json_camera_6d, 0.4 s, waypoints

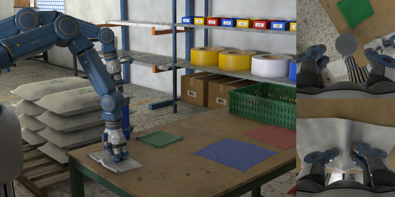R -127 220 1559, 2 97 26, 60 20 -78, 27, tips 0 -25 114, 15 24 116, -15 24 116. L -127 -58 1743, 22 93 29, 21 25 -95, 79, tips 0 52 116, 15 -50 117, -15 -50 118. Camera 633, -2 -97 -26
{"right": {"position": [-0.127, 0.220, 1.559], "rotation": [0.802, -0.173, 0.572, 0.597, 0.196, -0.778], "gripper": 0.027, "thumb": [0.000, -0.025, 0.114], "index": [0.015, 0.024, 0.116], "middle": [-0.015, 0.024, 0.116]}, "left": {"position": [-0.127, -0.058, 1.743], "rotation": [0.953, -0.272, 0.135, 0.205, 0.247, -0.947], "gripper": 0.079, "thumb": [0.000, 0.052, 0.116], "index": [0.015, -0.050, 0.117], "middle": [-0.015, -0.050, 0.118]}}

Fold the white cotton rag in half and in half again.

{"right": {"position": [-0.128, 0.223, 1.560], "rotation": [0.802, -0.170, 0.573, 0.598, 0.195, -0.778], "gripper": 0.011, "thumb": [0.000, -0.017, 0.112], "index": [0.015, 0.017, 0.114], "middle": [-0.015, 0.017, 0.114]}, "left": {"position": [-0.127, -0.058, 1.743], "rotation": [0.953, -0.271, 0.136, 0.205, 0.247, -0.947], "gripper": 0.079, "thumb": [0.000, 0.052, 0.116], "index": [0.015, -0.050, 0.117], "middle": [-0.015, -0.050, 0.117]}}
